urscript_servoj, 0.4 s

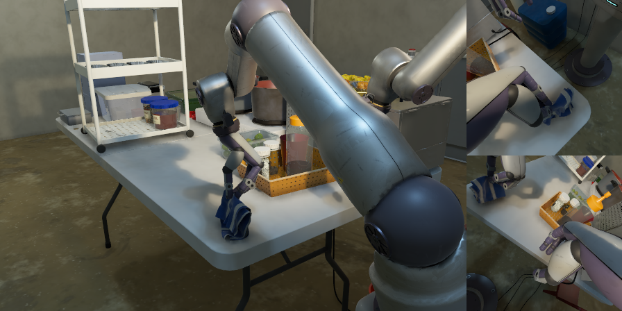R joints -37 37 120 -67 23 73, 448 50 135, -20 -8 -98, 90 39 -21, 44, tips 16 21 137, 25 81 138, 6 81 137, -15 82 134. L joints 6 41 83 -5 63 -81, 485 330 87, -22 35 -91, -8 92 38, 0, tips 16 -34 135, 22 -49 136, 6 -50 137, -12 -52 134. Camera -368 519 481, 93 -20 -32, -22 -98 -3
servoj([-0.6500, 0.6511, 2.1012, -1.1663, 0.3952, 1.2696]) # right
rq_move(149) # right
set_thumb([0.016, 0.021, 0.137]) # right
set_index([0.025, 0.081, 0.138]) # right
set_middle([0.006, 0.081, 0.137]) # right
set_ring([-0.015, 0.082, 0.134]) # right
servoj([0.0983, 0.7177, 1.4496, -0.0918, 1.0974, -1.4148]) # left
rq_move(255) # left
set_thumb([0.016, -0.034, 0.135]) # left
set_index([0.022, -0.049, 0.136]) # left
set_middle([0.006, -0.050, 0.137]) # left
set_ring([-0.012, -0.052, 0.134]) # left

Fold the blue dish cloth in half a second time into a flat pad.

set_thumb([0.016, 0.021, 0.136]) # right
set_middle([0.005, 0.081, 0.137]) # right
set_ring([-0.014, 0.082, 0.134]) # right
servoj([0.0972, 0.7190, 1.4487, -0.0918, 1.0978, -1.4138]) # left
set_thumb([0.019, -0.056, 0.128]) # left
set_index([0.021, -0.037, 0.130]) # left
set_middle([0.005, -0.045, 0.133]) # left
